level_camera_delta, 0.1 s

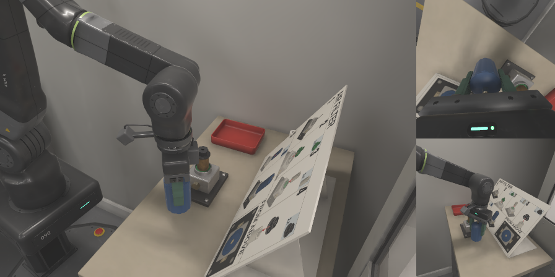R -63 469 452, 0 100 0, -15 0 99, 53. Camera 1443, 0 60 80, 100 0 0

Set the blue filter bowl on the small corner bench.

R498524496500538500490
